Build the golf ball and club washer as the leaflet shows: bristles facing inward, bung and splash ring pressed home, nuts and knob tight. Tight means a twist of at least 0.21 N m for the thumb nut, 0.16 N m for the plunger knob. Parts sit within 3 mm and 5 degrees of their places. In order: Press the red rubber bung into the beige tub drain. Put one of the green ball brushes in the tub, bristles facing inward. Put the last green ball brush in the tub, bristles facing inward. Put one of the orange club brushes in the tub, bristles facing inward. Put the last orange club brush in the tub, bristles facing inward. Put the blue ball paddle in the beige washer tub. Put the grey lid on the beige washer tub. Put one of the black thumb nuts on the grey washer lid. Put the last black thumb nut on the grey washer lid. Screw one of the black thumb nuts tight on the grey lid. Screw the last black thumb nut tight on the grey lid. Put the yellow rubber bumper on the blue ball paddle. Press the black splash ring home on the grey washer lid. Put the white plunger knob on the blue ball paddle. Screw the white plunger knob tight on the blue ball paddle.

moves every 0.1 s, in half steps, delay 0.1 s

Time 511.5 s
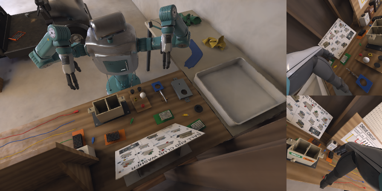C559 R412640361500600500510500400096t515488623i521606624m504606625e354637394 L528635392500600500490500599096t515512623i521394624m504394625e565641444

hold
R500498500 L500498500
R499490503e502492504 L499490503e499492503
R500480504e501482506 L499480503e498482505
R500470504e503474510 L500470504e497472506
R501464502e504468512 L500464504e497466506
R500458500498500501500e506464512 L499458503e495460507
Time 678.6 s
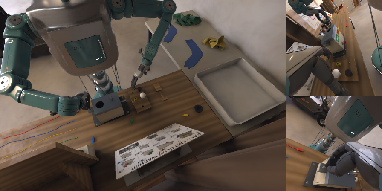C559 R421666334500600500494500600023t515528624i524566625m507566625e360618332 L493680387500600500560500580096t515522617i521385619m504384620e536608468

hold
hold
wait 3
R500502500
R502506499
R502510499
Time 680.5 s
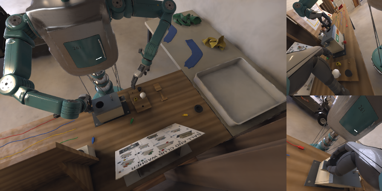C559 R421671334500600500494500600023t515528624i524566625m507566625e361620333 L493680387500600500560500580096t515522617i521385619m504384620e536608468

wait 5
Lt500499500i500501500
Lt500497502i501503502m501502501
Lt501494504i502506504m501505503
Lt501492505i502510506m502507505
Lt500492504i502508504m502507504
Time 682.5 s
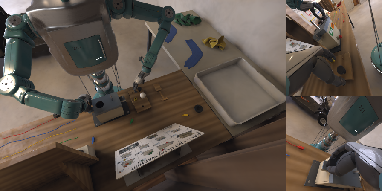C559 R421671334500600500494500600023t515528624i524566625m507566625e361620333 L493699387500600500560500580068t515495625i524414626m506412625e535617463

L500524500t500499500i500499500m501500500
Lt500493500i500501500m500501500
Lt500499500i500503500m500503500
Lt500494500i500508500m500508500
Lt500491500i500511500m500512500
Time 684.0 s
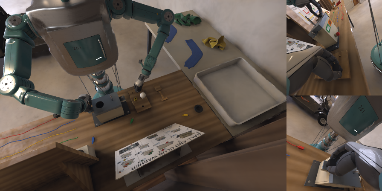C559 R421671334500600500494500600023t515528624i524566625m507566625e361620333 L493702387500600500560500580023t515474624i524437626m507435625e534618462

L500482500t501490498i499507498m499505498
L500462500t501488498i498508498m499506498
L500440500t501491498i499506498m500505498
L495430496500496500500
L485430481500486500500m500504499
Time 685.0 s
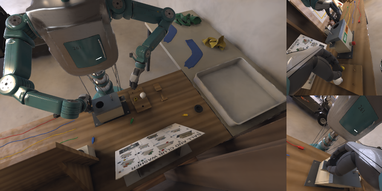C559 R421671334500600500494500600023t515528624i524566625m507566625e361620333 L484678377501600500534499594023t515474624i524437625m507436625e535618457

L463462451498462501500
L463462451500462500500
L464464453500464500500
L465464455500464500500
L465464455500464500500t501489497i499507498m499505498
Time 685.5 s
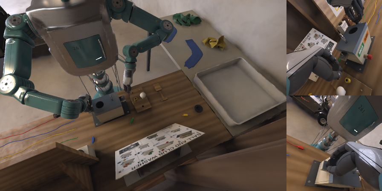C559 R421671334500600500494500600023t515528624i524566625m507566625e361620333 L475669364500600500501500600023t515474624i524437626m507436625e530626437

L466466452500464500500t501490498i499506498m500504498
L467474454500466500500t501489497i499507498m500505498
L469484462500470500500t501487497i499508498
L480506474500480500500t501491498i499506499m500504499e472510456
L491524487499490498500i499506498
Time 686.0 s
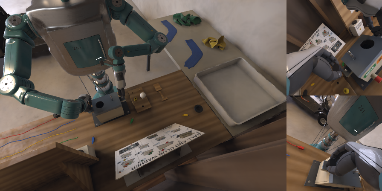C559 R421671334500600500494500600023t515528624i524566625m507566625e361620333 L467664354499600500473500596023t515474624i524437626m507436625e521630418

L498522496
hold
hold
hold
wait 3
L500504500
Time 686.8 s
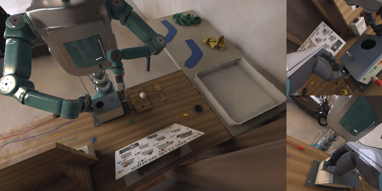C559 R421671334500600500494500600023t515528624i524566625m507566625e361620333 L467666353500600500472500596023t515475624i524437625m507436625e520631418

L499508503
L499510503
L499510503
L498512501
L500512500
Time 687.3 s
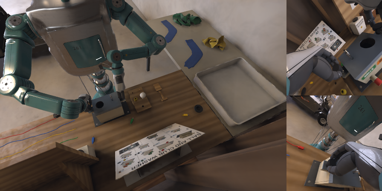C559 R421671334500600500494500600023t515528624i524566625m507566625e361620333 L467669354500600500472500596023t515475624i524437625m507436625e520633419

L500510500
L500510500
L499510498
L499510498
L500508500
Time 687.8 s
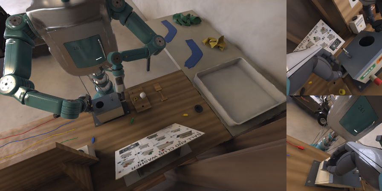C559 R421671334500600500494500600023t515528624i524566625m507566625e361620333 L467671354500600500472500596023t515475624i524437625m507436625e519634419

Lt501490498
Lt501488497i499507498m499505498
L500500500t501487497i499508498m499506498
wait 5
R500500500500542500500t502515496m499493497 L500502500500544500500t501490498i498507498m500504498
R500500500500584500500 L501502502501590502500
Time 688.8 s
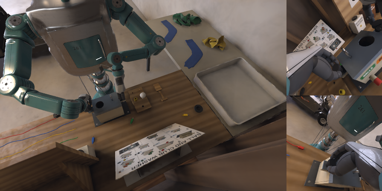C559 R421671334500600500497500600023t515528624i524566625m507566625e358621333 L466672354500600500475500597023t515474624i524437626m506436625e521633421

R497500499500602500500i499493498 L502502504501608502500t501488497m500505498
R500500500500600500500e404508510 L502502504500608500500t501485496i499509497m500506497
R500500500502596499500 L504502503500604500500t501484496i499510497m500507498e525444505
R499500498501592497500 L505502502499598503500m500507497
R499500498502590499500 L504502500499594503500
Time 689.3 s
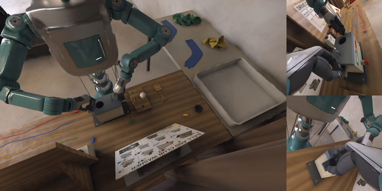C559 R421671334500600500575500566022t515528624i524566625m506565625e335623336 L467672354501600501563499577022t516473624i524436626m506436625e529620426

R500500500500590500500 L504502500500596500500m500508497
R500502500500590500500e452512520 L504502500500598500500
R498502501500594500500 L504502500500602500500
R500502500502600499500e484532522 L504502498500606500500
R501502502500604500500 L504502498500610500500
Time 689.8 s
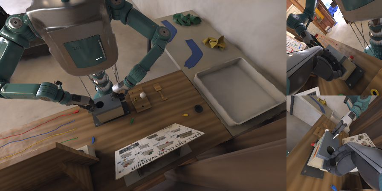C559 R420671334499600500599501489022t515529624i524566625m506566625e325627341 L467672354500600500600500501022t516473624i524436626m506436625e521620412

R501502502500606500500 L504502498500612500500e435484414
R500502500500606500500 L504502498499614498500
R500502500500596500500e566540502 L504502498499614498500t500486496i498512496
R500500500500560500500 L501502497501614497500e428468436
L501502497501602497500e440448446
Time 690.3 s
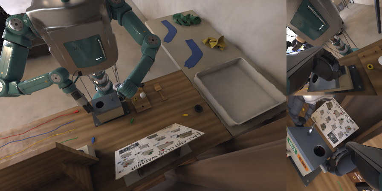C559 R421671334501600500554500416022t515529624i524566625m506566625e336637342 L467672354499600500554500416022t516473624i524436626m506436625e504615392

R500502500498504501500 L501502497501564497500
hold
hold
R502500499501500502500
hold
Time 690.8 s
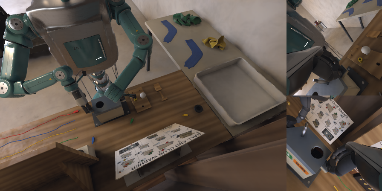C559 R421671334501600499550499414022t515529624i524566625m506566625e337637342 L467672354500600501518501402022t515473624i524437626m506436625e500610388

L500500500
hold
hold
hold
Rt501512497i499494499m500494499 L501502497t500488497i498509497m500506498
R499500498500494500500t500505499i500498500m500498500 L501502497500494500500t500495499i499503499m500502499
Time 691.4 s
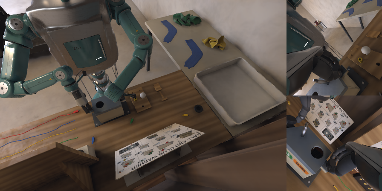C559 R421671334500600500550500414022t515528624i524566625m506566625e337637342 L467672354500600500518500402022t515473624i524437625m506436625e500610389

R501502497500456500500t500499500i500501500m500501500 L501502497498458501500t500501500i500499500m500499500
R502502499501414502500t500499500 L501502497498416501500i500499500m500499500
R500502500500396500500t500499500i500502500m500502500 L501502497500394500500t500502500i500499500m500499500e563510548
R500500500502392499500t500498500i500503500m500502500 L501500497500392500500t500503500i500499500m500499500
R499498498502396499500t500494500i500505500m500505500e479440482 L501498497500396500500t500505500i500495499m500495499
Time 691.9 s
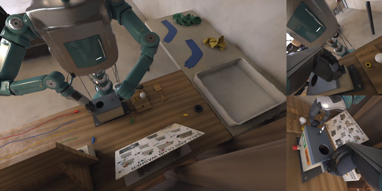C559 R421672334499600500594501466028t515526624i524569625m506568625e326628341 L467672354501600500576499436028t515476624i525433626m506432626e512613398

R501498497502402499500m500506500e501432472 L502498499501402502500t500505500i499491499m500493499
R500498496501406497500i500503500m501504500 L500498500499404503500i499491499m500494500
R501498497501406497500 L501500502499404503500i499497500e556494572
R502498499502404499500t500499500 L501498502501404502500t500500501m500500501
R502498499500408500500 L501498502500406500500
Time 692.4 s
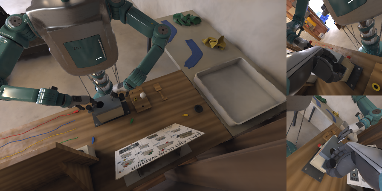C559 R421671334500600500587500550038t515520624i524573625m506573625e332619335 L467672354501600501598499518040t515480624i524425625m506426625e526612415

R500500500500410500500e573496484 L500500500498410501500
R498500501500414500500 L498500501498414501500
R500500500500416500500 L496498502499418503500e510520533
R500500500498416501500 L496500502501418502500e501554529
R500500500498406501500 L500500500500406500500e486584521
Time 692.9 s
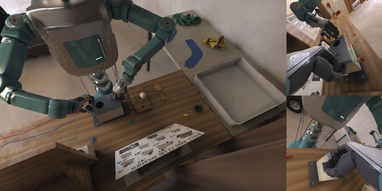C559 R421671334501600501526499597038t515520624i524573625m507573625e352619332 L467672354500600501558499581039t515480625i523426625m506426626e530614425

R500500500498396501500t500502500i500499500m500498500 L501498497499394498500t500497500i500501501m500503500
R500498500498390501500t500508500i500493500m500493500e593472506 L503498496497386499500t500491500i500507501m500509500
R501500502496392502500t500512500i500489500m500488500 L501496497497390499500t500488500i500512500m500513500
R500500500496430502500t500511500i500489500m500490500 L502498499497428499500t500497499i500505499m500502499
R500502500498478501500t500501499i499503500m500502499 L499500498499478498500t502494498i500501499m500500498
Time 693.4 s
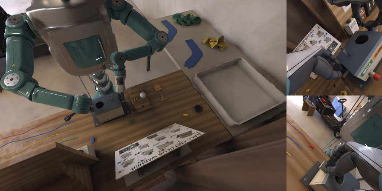C559 R421671334500600501443500582024t516526625i525565626m507564626e372614334 L467671354499600500475500597025t513474625i524434626m506435626e522629419

R499502498498538501500t500508497i499501499m500501498 L499500498502538499500t503486496i499502499m500503497
R499504498498584501500t501515495i498498498m499497497e445510490 L499500498502584499500t503482494i499506498m500506497
R497502499500604500500t501515495i499495498m499495498 L502500499500604500500t502483495
R498500501502608499500t503516495i499492498m500493498 L499500498500608500500t501482495i499508498m500507498
R496500502502602499500t503516496e405510495 L499500498500602500500t500483495e520452503
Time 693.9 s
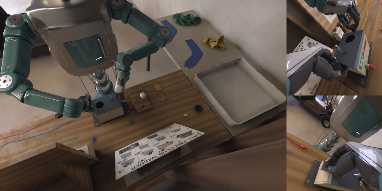C559 R421671334500600500505500600023t514528623i523566624m506565624e358617332 L467671354501600501539499592023t515472624i523434625m506435624e529621426

R498500501500596500500t504516496 L501500497499596503500
R498500501500592500500 L502500499499592503500
R498500501502594499500 L502500499501594502500
R498500501502596499500 L501500497500596500500
R498500501502598499500e422488516 L499500498500598500500
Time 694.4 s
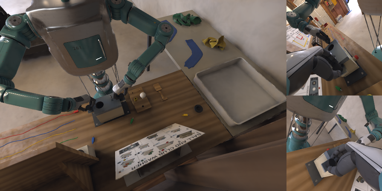C559 R421671334499600500579501562022t514528624i524566625m507565624e336618334 L467671354500600500595500531023t515472624i523434625m506435624e527617419

R499500503501598497500 L500500500500598500500
R500500504501598497500e448518522 L500498500500598500500
R500500504500596500500e467558531 L500498500500596500500t499484496
R500502504500600500500e487574532 L500500500502598499500e439482426
R502502504499604498500 L500500500501602497500
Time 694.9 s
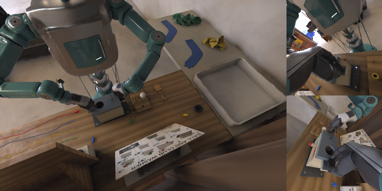C559 R421671334499600500598501479022t514528624i524566625m507565624e325625340 L467671354499600500584501446023t514471624i523434625m506435625e514616401

R502502504499608498500t505516496 L500500500499606498500
R502502504499610498500 L500500500500608500500e435472444
R503500501499596498500 L502500499500594500500e447464455
R503500501499556498500 L502500499499552498500
L502500499499516498500
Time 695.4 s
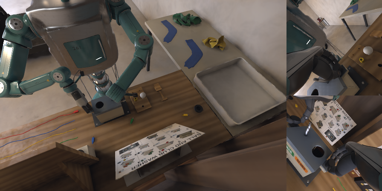C559 R420671334500600501552501414022t515528624i524566625m507564624e336636342 L467671354500600500519500402023t514471624i523434625m506434625e500610389

L502500499500502500500
hold
hold
Rt504514496i499493498 L502500499500500500500t501487496i500507498
R504500500499494498500t502506499i500497500m500498500 L502500499500494500500t500494499i500503499m500503499
R504502500499456498500t500499500i500501500m500501500 L503500501500456500500t500501500i500499500m500499500
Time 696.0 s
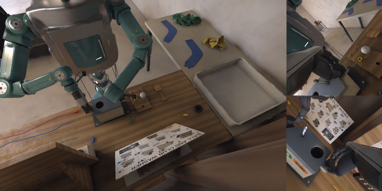C559 R420671334500600500552500414023t515528624i524566625m507564624e336636342 L467671354500600500519500402023t513472624i524434625m506434625e500611388

R503502501500414500500t500499500 L503500501500414500500t500501500i499499500m500499500e550508535
R504502503500394500500t500499500i500502500m500502500 L503500501500394500500t501502500i499498500m500499500
R501498502502392499500t500498500i500502500m500502500 L500500500500392500500t501502500i500498500m500498500
R501498502501398497500t500496500i500505500m500505500e480446483 L500500500500396500500t501505500i500496500m500496500e568508566
R502498499501402497500t500495500m500506500e502438474 L499498498499402503500t501506500i500495500m500494500
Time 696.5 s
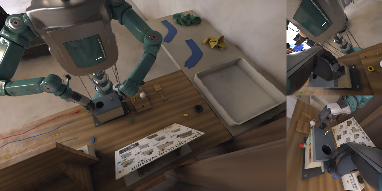C559 R421671334499600500599501484030t515524624i524570625m506569624e325624339 L467671354501600500587499451031t513475624i524430625m506430625e515613401

R501498497501406497500 L500500500499404503500m500496500
R501496497501406497500m500503501e539478480 L500500500499402503500
R500498500501404497500i500501501 L498500501501404502500t501501500
R502498499499406498500 L498498501501408502500e539478558
R503498501500410500500 L500498500498410501500
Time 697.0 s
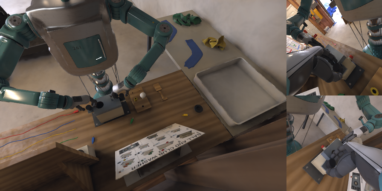C559 R421671334500600500577500563038t515521624i524574626m506574625e336619334 L467671354501600501594499534039t515480624i523426625m507426625e528611418

R501498502500414500500 L500498500498414501500
R500500500500416500500 L497500504499416503500e511520535
R500502500498416501500 L497500504501416502500e501558531
R502502499498406501500 L498500501500406500500e484586522
R500502500498396501500t500502500i500496500m500498500 L501500497497394499500t500498500i500502500m500502500
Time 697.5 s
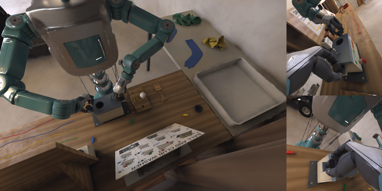C559 R421671334501600501509499600038t515521624i524574626m506574625e357618332 L467671354500600501543499590039t515480624i523426625m506426625e530619426

R500500500498390501500t500508500i500491500m500492500e591474507 L503500496497388499500t500492500i500507500m500508500
R500500500496392502500t500512500i500488499m500488500 L501498497497392499500t500488500i500511500m500512500
R501498497496430502500t500510500i500493499m500489500 L499498498500428500500t500489500i500511500m500511500
R500500500498478501500t500497500i500499500m500495500 L497498499500478500500t501498499i500499499m500499499
R500502500498536501500t500506498i499495499m500498498e478502496 L500502500501538497500t503491497i500499499m500500498
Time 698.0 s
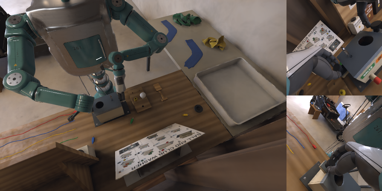C559 R421671334500600501443500582024t515526625i524566626m507564626e372614334 L467671354499600500474500597025t513474625i524435626m507435626e522630419

R500502500498582501500t501513496i499492498m500495497 L500502500501584497500t504484495i499503498m499503497
R499502498500606500500t501516496i499492498e421510487 L500502500500604500500i499505498m499505497
R499500498500608500500t502516496m499494498 L499500498501608502500t501483495i499509498m500508498
R499500498500600500500t503517495i498491497m499493497 L499500498501602502500t500484495e520448503
R499500498502594499500t503519495i498490497m499492497 L501500497499594503500
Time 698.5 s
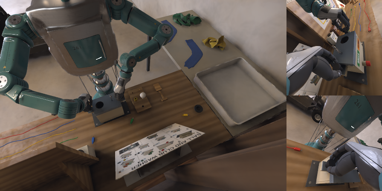C559 R421671334499600500524501597022t514527624i524564626m506564625e353617332 L467671354501600501556499583023t516472624i523434625m506435624e530618426

R498500501501592497500 L502500499498590501500
R498500501499594498500 L502500499500592500500
R498500501500594500500t504519495e416490512 L501500497500596500500
R498500501500596500500 L499500498500598500500
R498500501500596500500 L500500500500598500500
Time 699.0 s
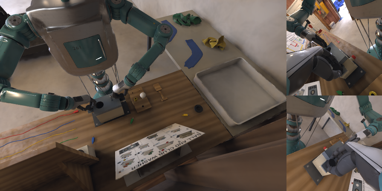C559 R421671334499600500589501546022t513527624i524564626m506564625e332616334 L467671354500600500599500514023t516472624i524434625m507435625e525617416

R499500503501596497500e448518522 L500500500500598500500
R500502504499594498500e467558531 L500500500502598499500
R499502503500598500500e487574532 L500500500501600497500t499484496
R499502503500604500500 L500500500499604498500e434480429
R501502502497606499500t506518495 L503500501499606498500
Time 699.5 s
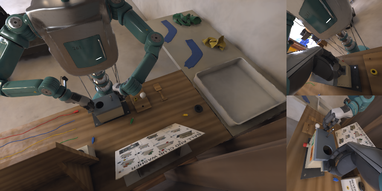C559 R421671334500600501592501460021t513528624i524564626m506564625e326627340 L467671354498600500573501431023t516472624i524434625m507435625e510616398

R501502502497608499500 L500500500500610496500e431472441
R501500502499596498500 L500500500500596496500e445466454
R502500504500556500500 L503500501501554497500
L503500501501518497500
hold
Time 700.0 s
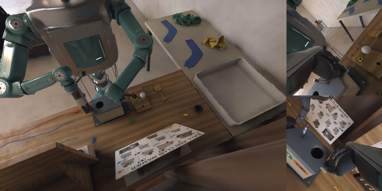C559 R421671334501600501550500413021t514528624i524564626m506564625e337636341 L467671354499600500518500402023t515472624i524434625m507435625e500610389

hold
hold
R504500503498500501500t505516495i498491497m500494497 Lt500487496i499507498m500506497
R504502503498494501500t502507499i499496499m500497499 L502502499500494500500t500494499i500503499m500503499
R504502503498454501500t500499500i500501500m500501500 L502502499500458500500t501500500i500499500m500500501
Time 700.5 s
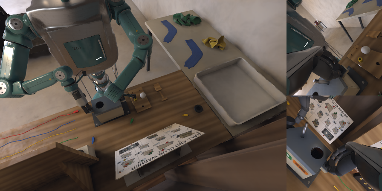C559 R421671334501600500551500414022t514527624i524565626m506564625e337636341 L467671354500600500520500402023t514472624i524434625m507434625e500610389

R504502503501412502500t500499500i500501500m500501500 L503502501500416500500t500501500i500499500m500499500e550510535
R502502504501392502500t500499500i500502500m500502500 L503502501500394500500t501502500i500498500m500499500
R498502501500392500500t500498500i500502500m500502500 L500500500500392500500t501502500i500498500m500498499
R498500501499396498500t500496500i500505500m500504500e479436482 L500498500500396500500t501505500i500495500m500496499e568504566
R499498498499402498500t501494500i500507500m501508500e502430474 L500498500498402501500t500506500i500494500m500494499
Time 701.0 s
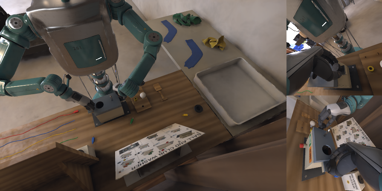C559 R421672335499600500599501484029t514524624i524568626m505569625e325623339 L467672354501600500587499451030t515475624i524430625m507430625e515613401

R500498496499406498500 L500498500499404503500t500505500i500496500m500496500
R503500496500404500500t501498500m501503500 L500500500499404503500
R502500499502404499500 L500500500499404503500
R502498499502406499500 L500500500500408500500e539480558
R500498500500410500500 L498500501500410500500
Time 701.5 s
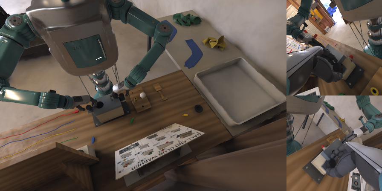C559 R421671334500600500577500563039t515520624i524574626m507574625e336619334 L467672354501600501594499534039t515480624i524426625m507426625e528611418

R500500500500414500500 L496498502498414501500
R501500502500416500500e579492491 L496498502499418503500e511518535
R501500502498414501500 L496500502499418503500e501556531
R500500500496406502500 L500502500500406500500e487584523
R499502498498396501500t500503500i499497500m500498500 L502500499500394500500t501497500i500502500m500502500e473584500
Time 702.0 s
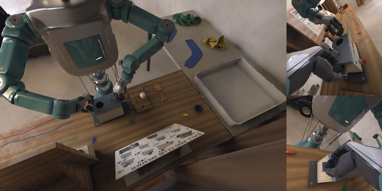C559 R421671334501600500509500600039t515520624i524574626m507574625e357617332 L467672354500600501543499590039t515480624i524426625m507426625e530619426

R499502498498390501500t500509500i499491500m500492500e592478508 L501498497497386499500t501492500i500507500m500507500
R499500498498392501500t500513500i500487500m500488500 L501498497497390499500t500488500i500511500m500511500
R500500500498430501500t500503500i500498500m500497500 L502498499497428499500t500490500i500511500m500511500
R500502500498478501500t500506498i500498499m500500499 L500500500499478498500t501498499i499499500m500499500
R500502500498538501500t500513496i499495498m499498498e478500493 L500502500501538497500t503491497i499499499m499499498
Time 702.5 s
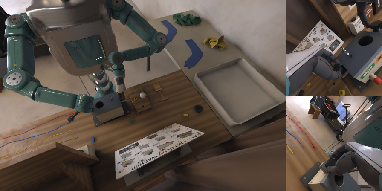C559 R421671334501600501443500582026t516526625i524567626m507567625e372614334 L467671354499600499474501597025t514475625i525435626m507435626e522630420

R498502501498584501500t501518494i499492497m499494497 L500504500502584499500t503484495i498503498m499503497
R498500501500604500500 L500502500502604499500t502484495i499505498
R498500501500606500500t503518495i498490497m500493498e409514491 L502500499500608500500t500484495i499508498m500507498e531444525
R498500501502602499500 L501498497501602502500
R498500501502596499500 L501498497499594503500t500485496
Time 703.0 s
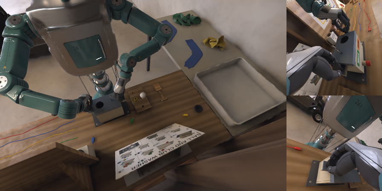C559 R421671334500600499514501599022t514528624i524565625m506565624e358616332 L467672354501600501548499588023t516471623i523434625m506434624e529621427

R500500500502592499500i499491498m500494498e412502505 L501498497499590503500
R501500502500594500500 L501498497500594500500t499485496
R501500502500596500500 L501498497500598500500
R501500502502596499500 L501500497501596502500
R499502503501594497500 L499500498501594502500
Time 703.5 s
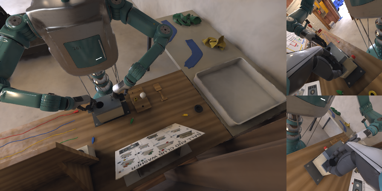C559 R421671334499600500588501547022t514528624i524565625m506565624e332616334 L467672354500600500599500515023t516471624i524433625m506434624e525618416

R499502503501594497500e450514521 L500500500500594500500e451496428
R502502504500592500500e465548527 L500500500500596500500
R502502504500594500500t505518495e484570531 L500500500500596500500
R501502502499600498500 L500500500500600500500e436480429
R501502502499606498500 L500500500500604500500
